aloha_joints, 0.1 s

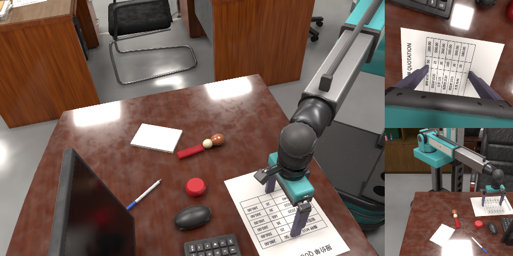R joints -87 86 264 0 -86 37, 88 782 793, 0 0 -100, 76 -64 0, 128. Torso joints 591. Camera -9 1279 1570, 42 -58 -70, -84 -53 -7
[-1.523, 1.506, 0.264, -0.002, -1.504, 0.653, 1.00, 0.591]

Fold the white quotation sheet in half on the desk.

[-1.523, 1.502, 0.264, -0.002, -1.500, 0.653, 0.92, 0.590]
